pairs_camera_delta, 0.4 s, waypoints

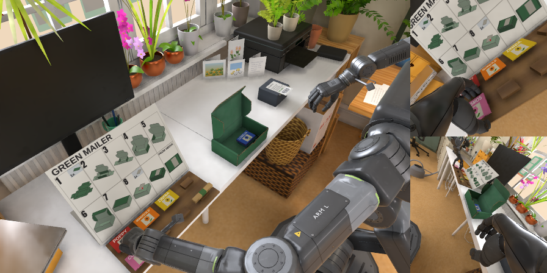R 481 -116 1164, -15 73 67, -98 0 -22, 31, tips 15 24 124, 21 70 126, 4 70 125, -13 71 122, -28 72 109. L -190 353 859, 2 72 69, 76 44 -48, 64, tips 15 -7 124, 21 -86 125, 4 -86 125, -12 -87 122, -28 -89 109. Base. Camera 1609, -2 -72 -69

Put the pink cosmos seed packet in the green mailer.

R: position x=+0 y=+0 z=+0 grip=+1 thumb thumb_x=+0 thumb_y=+1 thumb_z=+0 index index_x=+0 index_y=+0 index_z=+0 middle middle_x=+0 middle_y=+0 middle_z=+0 ring ring_x=+0 ring_y=+0 ring_z=+0 little little_x=+0 little_y=+0 little_z=+0 | L: position x=+2 y=-2 z=-1 grip=-15 thumb thumb_x=+0 thumb_y=-7 thumb_z=+0 index index_x=+0 index_y=+9 index_z=+0 middle middle_x=+0 middle_y=+9 middle_z=+0 ring ring_x=+0 ring_y=+9 ring_z=+0 little little_x=+0 little_y=+9 little_z=+0
